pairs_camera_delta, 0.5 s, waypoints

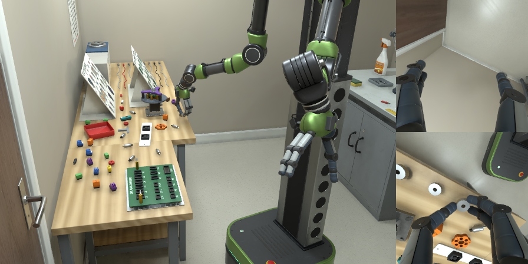R -78 -103 2082, 4 92 38, 72 24 -65, 17, tips 0 -17 145, 12 17 146, -12 17 146. L 260 95 893, -16 99 -3, 87 15 47, 126, tips 0 75 145, 12 -74 147, -12 -74 147. Base. Camera 1654, 1 -90 -43

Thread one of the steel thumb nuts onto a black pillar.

R: position x=-2 y=-48 z=-22 rotation rx=+0.0 ry=+0.2 rz=+0.2 grip=-15 thumb thumb_x=+0 thumb_y=+7 thumb_z=-3 index index_x=+0 index_y=-5 index_z=-1 middle middle_x=+0 middle_y=-7 middle_z=-2 | L: position x=+0 y=+0 z=+0 rotation rx=+0.0 ry=+0.0 rz=+0.0 | base forward=+0 left=+0 turn_left=+0.0
